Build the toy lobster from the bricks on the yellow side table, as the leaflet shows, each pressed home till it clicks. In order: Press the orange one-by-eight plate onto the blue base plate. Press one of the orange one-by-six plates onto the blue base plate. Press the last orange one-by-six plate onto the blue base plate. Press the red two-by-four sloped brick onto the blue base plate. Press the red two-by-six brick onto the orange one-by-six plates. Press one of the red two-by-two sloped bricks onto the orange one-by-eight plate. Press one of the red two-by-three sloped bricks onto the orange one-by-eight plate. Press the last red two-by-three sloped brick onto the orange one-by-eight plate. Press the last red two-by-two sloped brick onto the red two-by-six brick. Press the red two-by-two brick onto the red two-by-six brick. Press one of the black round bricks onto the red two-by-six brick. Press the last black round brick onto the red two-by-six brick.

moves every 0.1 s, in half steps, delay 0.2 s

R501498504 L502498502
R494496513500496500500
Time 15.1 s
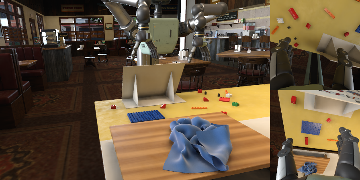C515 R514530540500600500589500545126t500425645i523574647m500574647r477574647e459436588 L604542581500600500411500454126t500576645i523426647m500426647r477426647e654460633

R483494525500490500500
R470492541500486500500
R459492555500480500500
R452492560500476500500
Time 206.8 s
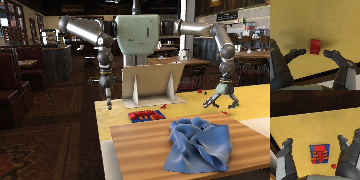C515 R459583501500600500479500598126t500424645i523602629m500573647r477602629e405482545 L624604519499600500596501472044t500531629i523397629m500470631r477400631e634497583

R464494497
R482498501
hold
R500498502
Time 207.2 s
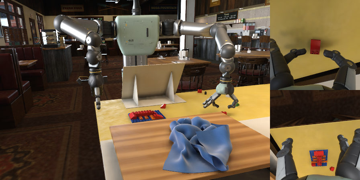C515 R449582500500600500479500598126t500424645i523602629m500573647r477602629e400481548 L624603519499600500596501472044t500531629i523397629m500470631r477400631e634497583

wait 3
R500500502
R502500502
hold
hold
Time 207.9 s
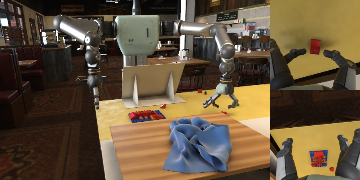C515 R449582500500600500479500598126t500424645i523602629m500573647r477602629e401481547 L624603519499600500596501472044t500531629i523397629m500470631r477400631e634497583

hold
L500502502
L500508502
L500514500
L500516500
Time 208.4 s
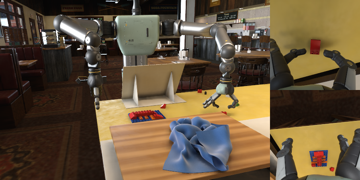C515 R449582500500600500479500598126t500424645i523602629m500573647r477602629e401481547 L624604519499600500596501472044t500531629i523397629m500470631r477400631e634498583

L498516502
L500516502
L500516502
L500514502
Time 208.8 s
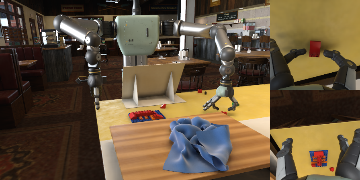C515 R449582500500600500479500598126t500424645i523602629m500573647r477602629e401481547 L624608518499600500596501472044t500531629i523397629m500470631r477400631e633500582

L500510502
L499506504
hold
hold
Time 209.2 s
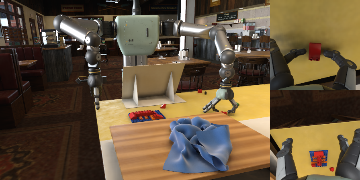C515 R449582500500600500479500598126t500424645i523602629m500573647r477602629e401481547 L624611518499600500596501472044t500531629i523397629m500470631r477400631e632501582

hold
Lt500495500m500504500r500498498
Lt500494500m500505500
Lm500505500
Lt500496500m500505500
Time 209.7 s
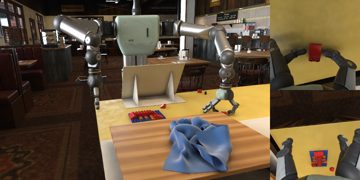C515 R449582500500600500479500598126t500424645i523602629m500573647r477602629e401481547 L624611519499600500596501472039t500529629i523397629m500472631r477400632e632501582

Lt500497500m500505500r500497497
Lm500505500
Lt500498500m500505500
Lt500502500m500501500
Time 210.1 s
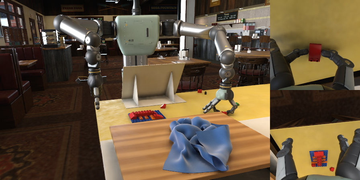C515 R449582500500600500479500598126t500424645i523602629m500573647r477602629e401481547 L624611518499600500596501472029t500525629i523397629m500478631r477401632e632501582

Lt500500499i500501501m500503498r500497497
L500500502t500497498i500504503m500507496r500501500
Lt500495498i500507506m500509496r500504503
Lt500495498i500507506r500505504
Lt500494498i500506505m500508497r500504503
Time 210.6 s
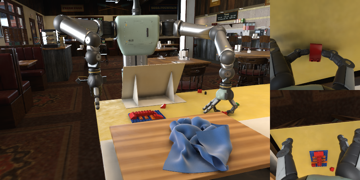C515 R449582500500600500479500598126t500424645i523602629m500573647r477602629e401481547 L624611518499600500596501472028t500525628i523400631m500480630r477403634e632501582

Li500506505r500503502
Lt500493498i500506504r500503502
Li500505503
hold
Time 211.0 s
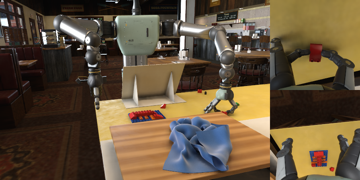C515 R449582500500600500479500598126t500424645i523602629m500573647r477602629e401481547 L624611518499600500596501472026t500525628i523407637m500480630r477409638e632501582

L500498502
L500494502
L500490500
L500486500
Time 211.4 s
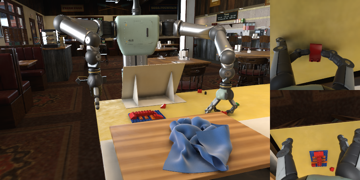C515 R449582500500600500479500598126t500424645i523602629m500573647r477602629e401481547 L623611519499600500596501472026t500524629i523412641m500480630r477411640e632501582

L500482502
L499480504
L499480504
L498480502
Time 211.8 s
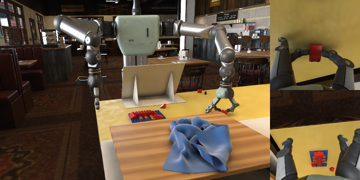C515 R449582500500600500479500598126t500424645i523602629m500573647r477602629e401481547 L624608518499600500596501472026t500524629i523415643m500480630r477413641e633499583

L498482502
L498484502
L500486502
L500488502
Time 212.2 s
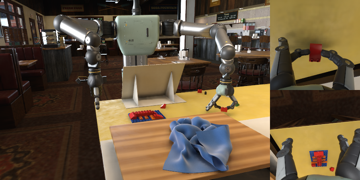C515 R449582500500600500479500598126t500424645i523602629m500573647r477602629e401481547 L624604519499600500596500472026t500524629i523415643m500480630r477413641e634498583

L500492502
hold
hold
hold
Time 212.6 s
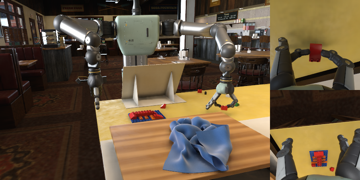C515 R449582500500600500479500598126t500424645i523602629m500573647r477602629e401481547 L624603518499600500596501472026t500524629i523415643m500480630r477413641e634497584

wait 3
L500498502
hold
hold
L493484503
L483472503500504500500e497482495
L458476506500514500500
L429488511500522500500
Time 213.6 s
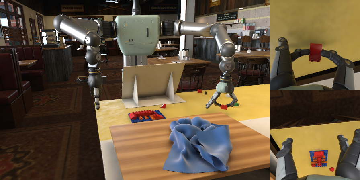C515 R449582500500600500479500598126t500424645i523602629m500573647r477602629e401481547 L622600518499600500596501471026t500524629i523415643m500480630r477413641e635495584

L416492513500526500500
L415490511498528500500
L417490511498528500500
L412490514500528500500
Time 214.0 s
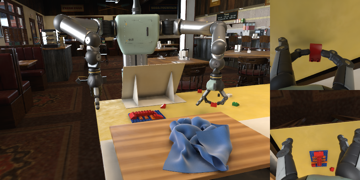C515 R449583500500600500479500598126t500424645i523602629m500573647r477602629e401480547 L606598521500600499589500454026t500524629i523415643m500480630r477413641e633494582

L412492514500526500500e474496467
L412494512500526500500
L414494513500526500500
L415494511500526502500
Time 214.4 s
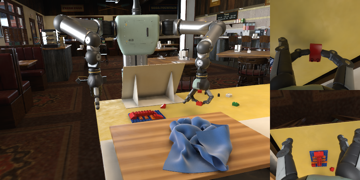C515 R449583500500600500479500598126t500424645i523602629m500573647r477602629e401481547 L587597523500600499578499437026t500524629i523415643m500480630r477413641e628494576

L416496513500526502500
L416492515500528500500
L414490514500528500500t500494497i500496497m500508498r500498499
L416492513498526500500e452496463
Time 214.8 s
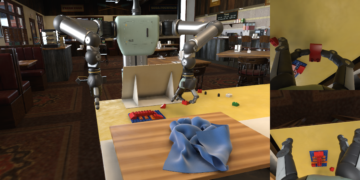C515 R449582500500600500479500598126t500424645i523602629m500573647r477602629e401481547 L568595526499600499563500422026t500524629i523415643m500480630r477413641e621494569

L414492513498526500500
L416492513500526500500
L418498515500528500500
L420504514500526502500
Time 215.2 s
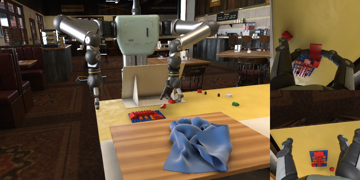C515 R449582500500600500479500598126t500424645i523602629m500573647r477602629e401481547 L550594528500600499546499411026t500524628i523416643m500480631r477411640e610494561

L420512516500526502500
L423518518498526500500
L442528518498520500500
L463536511500512502500
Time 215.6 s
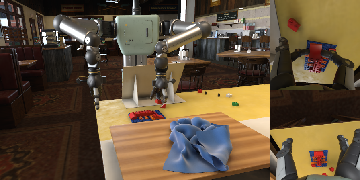C515 R449582500500600500479500598126t500424645i523602629m500573647r477602629e401481547 L533597531499600498528499404026t500524628i523416643m500480631r477411640e597496555

L487534506
L500528502500502500500
L502516500
hold
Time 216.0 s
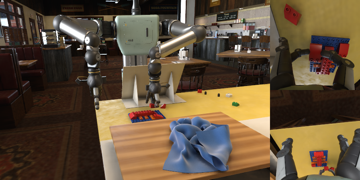C515 R449582500500600500479500598126t500424645i523602629m500573647r477602629e401481547 L528604532499600498522499402026t500524628i523416643m500480631r477411640e592501553

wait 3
Lm500509496
hold
L504498503
Le498494500
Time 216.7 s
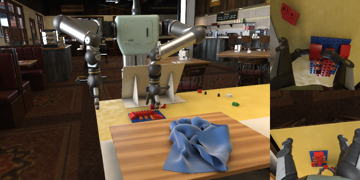C515 R449582500500600500479500598126t500424645i523602629m500573647r477602629e401481547 L528605532499600498522499402026t500524628i523416643m500480631r477411640e592502553

hold
hold
hold
L500502502
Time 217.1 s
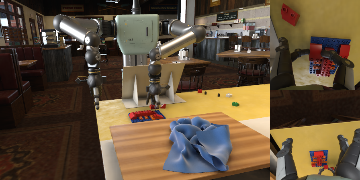C515 R449583500500600500479500598126t500424645i523602629m500573647r477602629e401481547 L528605532499600498522499402026t500524628i523416643m500480631r477411640e591501553

L498506502
L496510501502498500500
L496512499
L498510500
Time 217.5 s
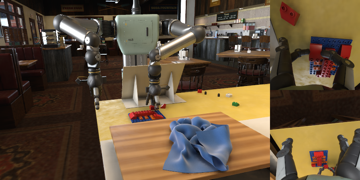C515 R449582500500600500479500598126t500424645i523602629m500573647r477602629e401481547 L527606532499600499523499403026t500524628i523416643m500480631r477411640e590502553

L500506502
hold
hold
hold
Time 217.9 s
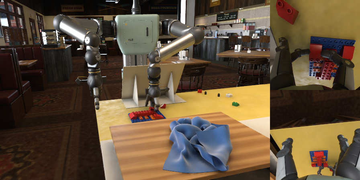C515 R449582500500600500479500598126t500424645i523602629m500573647r477602629e401480547 L527608532499600499523500403026t500524628i523416643m500480631r477411640e590503553

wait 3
L502500502
L502502500
hold
L502500502
L501500504
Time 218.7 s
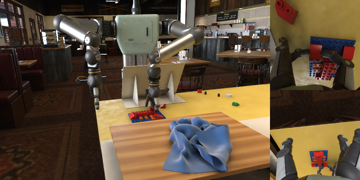C515 R449582500500600500479500598126t500424645i523602629m500573647r477602629e401480547 L527608532499600499523500403026t500524628i523416643m500480631r477411640e590503553

hold
L502500502
L502502502
hold
L500502502
